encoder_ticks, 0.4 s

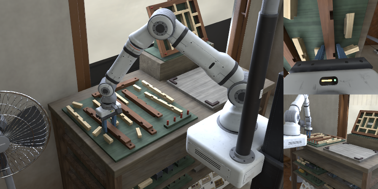R joints -39 48 100 -4 31 40, 539 345 28, 1 0 -100, -3 100 0, 39. Torso joints 588. Camera -490 996 996, 65 -53 -54, -63 -78 1
1607,2590,3182,2006,2397,2504,39,588

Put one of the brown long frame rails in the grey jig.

1608,2591,3177,2013,2405,2495,0,588
